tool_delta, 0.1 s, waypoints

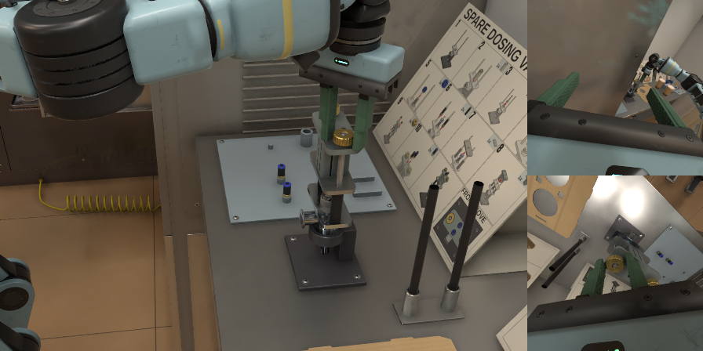R 107 407 689, 1 100 -1, -84 1 55, 34. L -338 99 1235, 90 14 -40, -40 -7 -92, 110. Base. Camera 646, 1 56 83, 100 -2 0

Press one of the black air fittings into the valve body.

R492510468500503488500 L500500500 B500500500
